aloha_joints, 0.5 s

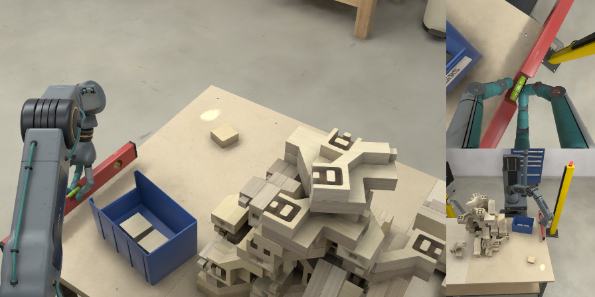R joints -35 60 66 -17 95 -87, 473 339 63, -47 -7 -88, -1 100 -7, 14, tips 0 -23 146, 6 10 141, -6 9 141. Torso joints 245. Camera -162 -584 1189, 60 42 -68, 57 -82 -1
[-0.615, 1.051, 1.147, -0.298, 1.659, -1.526, 0.10, 0.000, -0.023, 0.146, 0.006, 0.010, 0.141, -0.006, 0.009, 0.141, 0.245]

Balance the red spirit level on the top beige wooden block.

[-0.616, 1.007, 1.132, -0.335, 1.738, -1.548, 0.00, 0.000, -0.002, 0.136, -0.004, -0.002, 0.132, 0.005, -0.003, 0.132, 0.246]
